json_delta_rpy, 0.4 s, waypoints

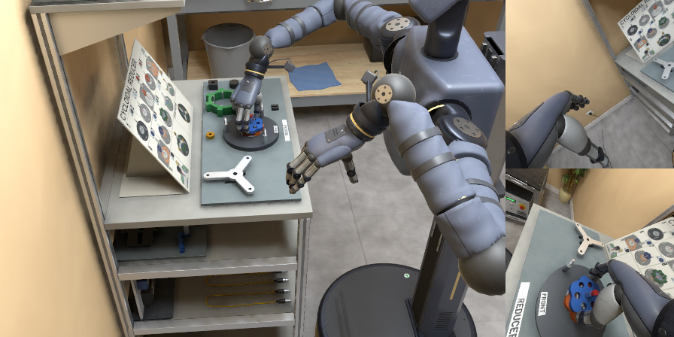R 473 -272 63, 0 1 -100, 50 87 1, 63, tips 14 6 124, 24 84 125, 6 85 125, -10 43 56, -22 41 51. L 340 301 335, 0 0 -100, -100 0 0, 96, tips 15 12 123, 21 -106 124, 4 -106 125, -13 -107 122, -28 -104 102. Base. Camera 481 1111 1053, -1 -76 -65, -100 3 -2

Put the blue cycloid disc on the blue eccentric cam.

{"right": {"position": {"x": 0.0, "y": 0.0, "z": 0.2}, "rotation": {"roll": 0.0, "pitch": 0.0, "yaw": 0.5}, "grip": 0.53, "thumb": {"thumb_x": 0.5, "thumb_y": -0.7, "thumb_z": 0.1}, "index": {"index_x": -0.1, "index_y": 0.2, "index_z": 0.0}, "middle": {"middle_x": 0.0, "middle_y": 0.8, "middle_z": 0.5}, "ring": {"ring_x": -0.2, "ring_y": -0.6, "ring_z": 0.3}, "little": {"little_x": 0.6, "little_y": -0.5, "little_z": 0.5}}, "left": {"position": {"x": -0.2, "y": 0.0, "z": 0.0}}, "base": {"forward": 0.2, "left": 0.0, "turn_left": 0.0}}
